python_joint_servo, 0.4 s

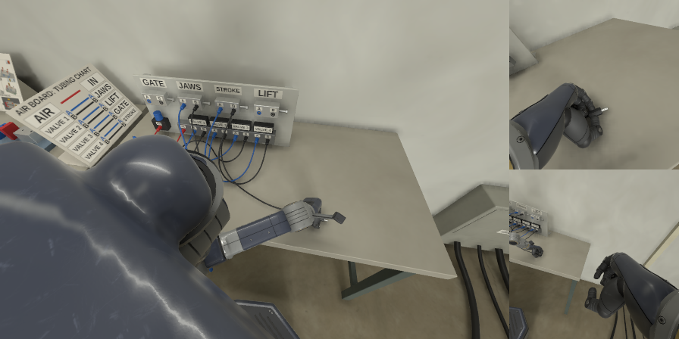R joints 85 85 -44 62 119 -109 -33, 381 -474 1271, 1 45 -90, 82 51 26, 10, tips 17 29 106, 18 64 108, 6 44 74, -10 40 66, -21 39 59. L joints -71 -12 54 102 -10 -57 65, 468 159 845, 20 -32 -93, -84 -54 0, 2, tips 18 -34 105, 19 -58 107, 6 -43 73, -10 -40 65, -21 -39 59. Torso joints 659. Base. Head 50 50. Camera 82 57 1516, 41 49 -77, 77 -64 0
right.servo_j([1.481, 1.477, -0.760, 1.073, 2.081, -1.897, -0.571])
right.gripper.move(0.010)
right.move_thumb(0.017, 0.029, 0.106)
right.move_index(0.018, 0.064, 0.108)
right.move_middle(0.006, 0.044, 0.074)
right.move_ring(-0.010, 0.040, 0.066)
right.move_little(-0.021, 0.039, 0.059)
left.servo_j([-1.246, -0.212, 0.939, 1.776, -0.179, -0.989, 1.130])
left.gripper.move(0.002)
left.move_thumb(0.018, -0.034, 0.105)
left.move_index(0.019, -0.058, 0.107)
left.move_middle(0.006, -0.043, 0.073)
left.move_ring(-0.010, -0.040, 0.065)
left.move_little(-0.021, -0.039, 0.059)
torso.move(0.659)
base.move(0.000, 0.000, 0.000)
head.move(0.872, 0.872)

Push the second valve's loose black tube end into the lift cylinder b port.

right.servo_j([1.481, 1.479, -0.759, 1.072, 2.082, -1.898, -0.572])
right.gripper.move(0.009)
right.move_thumb(0.017, 0.030, 0.106)
right.move_little(-0.022, 0.040, 0.059)
left.servo_j([-1.235, -0.225, 0.987, 1.873, -0.117, -1.022, 1.144])
left.gripper.move(0.000)
left.move_thumb(0.019, -0.045, 0.101)
left.move_index(0.021, -0.047, 0.101)
left.move_middle(0.006, -0.043, 0.069)
left.move_ring(-0.010, -0.040, 0.061)
left.move_little(-0.020, -0.040, 0.054)
head.move(0.870, 0.872)
